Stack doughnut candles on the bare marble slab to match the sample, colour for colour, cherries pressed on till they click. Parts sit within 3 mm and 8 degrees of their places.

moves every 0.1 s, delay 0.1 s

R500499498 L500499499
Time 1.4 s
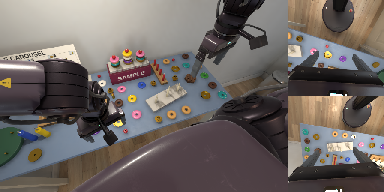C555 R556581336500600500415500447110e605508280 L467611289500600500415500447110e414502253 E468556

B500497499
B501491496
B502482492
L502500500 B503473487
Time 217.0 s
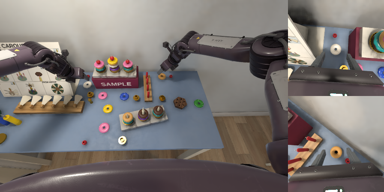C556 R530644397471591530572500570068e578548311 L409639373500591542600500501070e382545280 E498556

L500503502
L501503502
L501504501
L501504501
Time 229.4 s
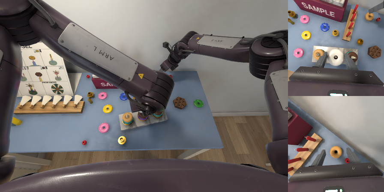C556 R529644397470591530572500570068e577549311 L498628322490591541597500524056e447520304 E498556

L499514499
L499511499
L499507498
L499503498
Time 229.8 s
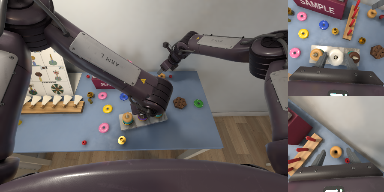C556 R529644397471591530572500570068e577549311 L498633322490591541597500524056e449524306 E498556

hold
L499500499
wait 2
L499500499
L499501500
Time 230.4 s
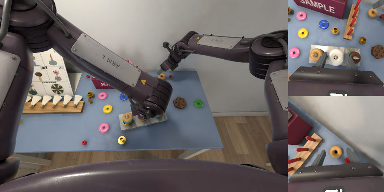C556 R529644397470591530572500570068e577549311 L498634322490591541597500524056e450524306 E498556

L499503500
L499503499
L499503499
L499504499
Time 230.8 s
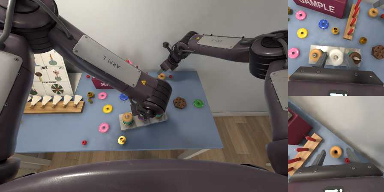C556 R529644397470591530572500570068e577549311 L498635323490591541597500524056e450525306 E498556

L499504499
L498498500
hold
hold
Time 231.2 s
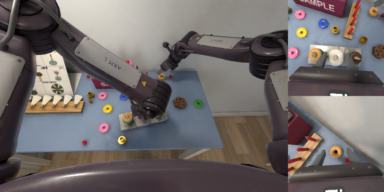C556 R529644397470591530572500570068e577549311 L498636323490591541597500524056e450526307 E498556

hold
hold
hold
L500498498502500500500
L500497498504500501500
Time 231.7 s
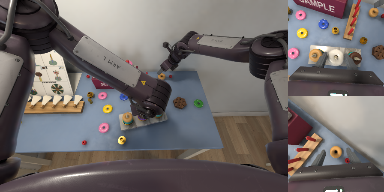C556 R529644397470591530572500570068e577549311 L497636323490591541597500524056e450525306 E498556

L500497498506500501500
L500497498508500502500
L499497497511500503500
L499498497512500503500
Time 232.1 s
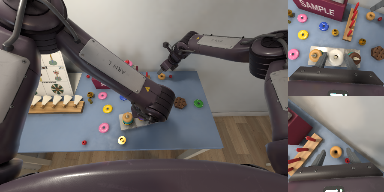C556 R529644397471591530572500570068e577549311 L498635322488587549597500524056e455525306 E498556

L500499498510500503500
L500499498507500502500
L499499498504500501500
hold
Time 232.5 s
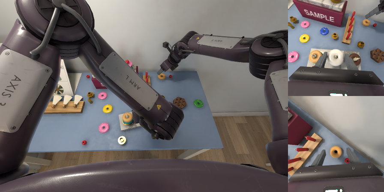C556 R529644397470591530572500570068e577549311 L498634322485578561597500524056e465527304 E498556

hold
hold
L499500500
hold
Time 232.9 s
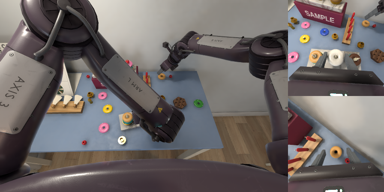C556 R529644397471591530572500570068e577549311 L498634322485577562597500524056e466527303 E498556

hold
L499499500
hold
hold
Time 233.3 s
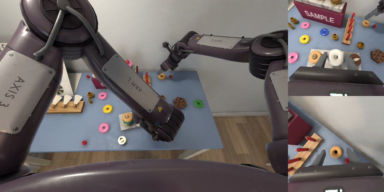C556 R529644397470591530572500570068e577549311 L498634322485577562597500524056e466527303 E498556

hold
L499500498
L499501498
hold
L499501499
L499501499
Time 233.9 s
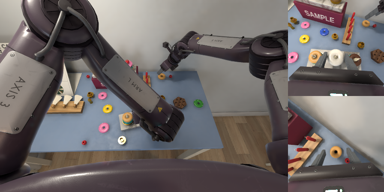C556 R529644397470591530572500570068e577549311 L498635322484577562597500524056e466528304 E498556

L499501499
L499501498
L499502498
L499503498
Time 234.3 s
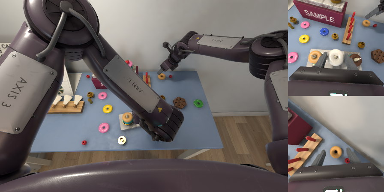C556 R529644397470591530572500570068e577549311 L498635322484577562597500524056e466528304 E498556

L499504499
L499504499
L499503499
L500503499
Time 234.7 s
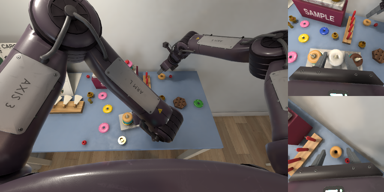C556 R529644397470591530572500570068e577549311 L498637322484577562597500524056e467529304 E498556

L500504498
L500504498
L500504499
L499504499
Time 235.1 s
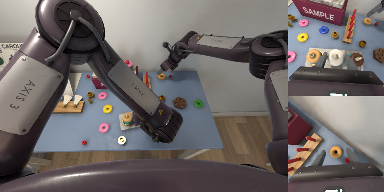C556 R529644397470591530572500570068e577549311 L498639322484577562597500524056e468531304 E498556

L499503498
L499502498
L499502498
L499502498
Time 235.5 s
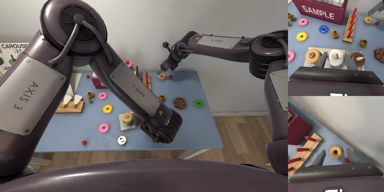C556 R529644397470591530572500570068e577549311 L498641322484577562597500524056e468532304 E498556

hold
L499501498
L499501498
L499501498
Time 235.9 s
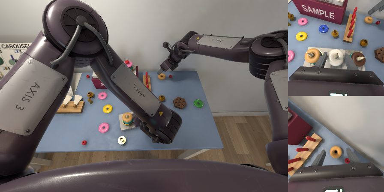C556 R529644397470591530572500570068e577549311 L498642322485577562597500524056e469533304 E498556

hold
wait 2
L499500498500500500508
hold
hold
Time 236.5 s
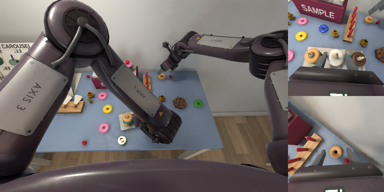C556 R529644397470591530572500570068e577548311 L498642322485577562597500524056e469533304 E498556

L499499499
hold
hold
L499498499
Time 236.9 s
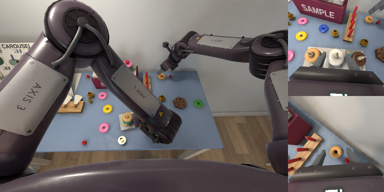C556 R529644397470591530572500570068e577549311 L498642322485577562597500524064e469533304 E498556

L499496498
L499491498
L499486498
L499480497
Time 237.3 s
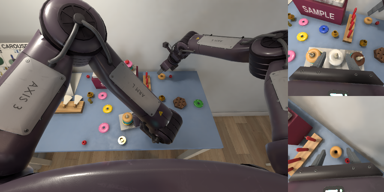C556 R529644397470591530572500570068e577549311 L498639322485577562597500524064e468532304 E498556

L500474496499500499500e491478496
L496470495498500499500e491466490
L490468493497499499500e486458485
L480473491496499499500e475462487
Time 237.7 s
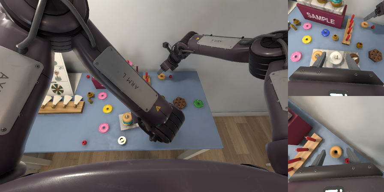C556 R529644397470591530572500570068e577549311 L497628320485579560597500524064e465522301 E498556

L468483490494500499500e461474495
L459495490493500498500e452486501
L455504491493500498500e448497503
L456509491493500498506e444506504
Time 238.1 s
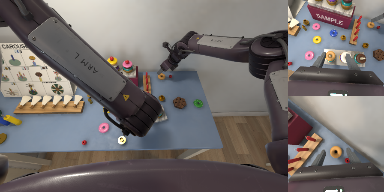C556 R529644397471591530572500570068e577549311 L482622317487584553597500524064e450509299 E498556

L458511490493499498500e444508500
L460513490494499499500e442515498
L461516490495500499500e434530497
L463520491496500499500e433540494
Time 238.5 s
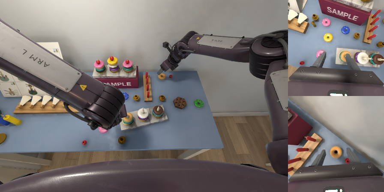C556 R529644397471591530572500570068e578548311 L464627313489589544597500525068e426512299 E498556

L466524491497500499500e441544490
L473526492e452543488
L480524495e463542487
L486521496e471537486
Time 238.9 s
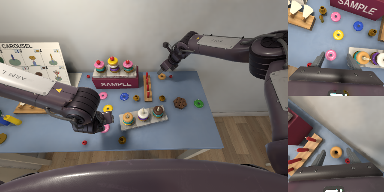C556 R530644397471591530572500570068e578549311 L451639310490591541597499524070e401531295 E498556

L490517497e478529487
L494512498e485521490
L497508498e490515492
L499504498e494509495
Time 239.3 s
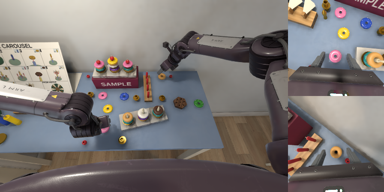C556 R530644397471591530572500570068e578548311 L447645309490591541597500525070e391543289 E498556

Le497503498
hold
hold
L500500499
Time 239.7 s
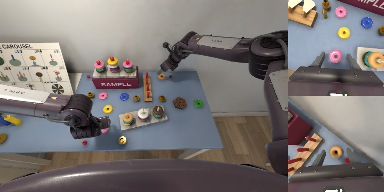C556 R530645397471591530572500570068e578549311 L447647309490591541597499525070e389546288 E498556

hold
hold
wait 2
L502499499
hold
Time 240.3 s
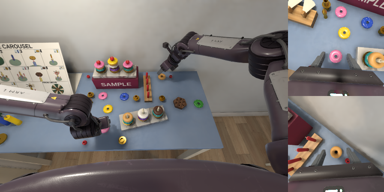C556 R529645397471591530572500570068e578549311 L447647309490591541597499525070e389546288 E498556

hold
hold
L501500499
L500502498e498506499
L500503498e496510498
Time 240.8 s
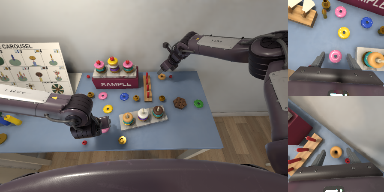C556 R529645397471591530572500570068e578549311 L447647309490591541597499525070e389546288 E498556

L500504498e497510498
Re495500503 L501505499e498508500
L500505499499500501500e500506501
L500505499e502503501
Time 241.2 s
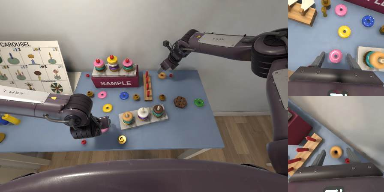C556 R530643397471591530572500570068e578547311 L447647309490591541597500525070e388549287 E498556

L501505499
L501504499
L501505499
L500505499
